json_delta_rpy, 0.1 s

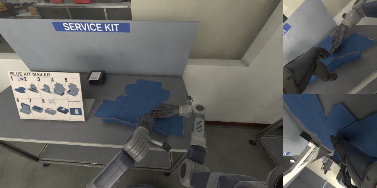R 548 -113 959, 26 87 43, 18 39 -90, 28, tips 55 104 74, 27 143 97, 4 150 105, -17 145 98, -39 120 88. L 408 -59 919, 27 -8 -96, -92 28 -28, 70, tips 15 -6 125, 21 -91 126, 4 -91 125, -13 -90 122, -27 -96 106. Base. Camera 111 -4 1475, 71 -3 -70, -5 -100 0

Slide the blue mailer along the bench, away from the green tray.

{"right": {"grip": 0.39, "ring": {"ring_x": -1.0, "ring_y": 0.4, "ring_z": -1.5}}, "left": {"position": {"x": 1.5, "y": 0.0, "z": -6.9}, "grip": 0.52, "thumb": {"thumb_x": -0.2, "thumb_y": -3.7, "thumb_z": 0.1}, "index": {"index_x": 0.0, "index_y": 2.6, "index_z": 0.3}, "middle": {"middle_x": 0.0, "middle_y": 3.5, "middle_z": 0.0}, "ring": {"ring_x": 0.0, "ring_y": 3.5, "ring_z": 0.0}, "little": {"little_x": 0.0, "little_y": 7.1, "little_z": 0.1}}}
